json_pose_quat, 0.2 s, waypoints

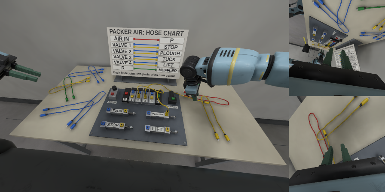R 550 -248 102, 1 -46 -89, -90 38 -20, 25. L 469 516 253, 25 -70 -67, 94 34 0, 25. Base. Head 5 50. Camera 175 7 522, 64 6 -76, 9 -100 0
{"right": {"position": [0.550, -0.248, 0.102], "rotation": [0.124, 0.520, -0.821, 0.200], "gripper": 0.025}, "left": {"position": [0.469, 0.516, 0.253], "rotation": [0.332, 0.527, 0.747, -0.234], "gripper": 0.025}, "base": [0.000, 0.000, 0.000], "head": [0.094, 0.870]}

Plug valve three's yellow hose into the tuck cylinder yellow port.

{"right": {"position": [0.562, -0.280, 0.099], "rotation": [0.188, 0.550, -0.783, 0.223]}, "left": {"position": [0.469, 0.516, 0.252]}}
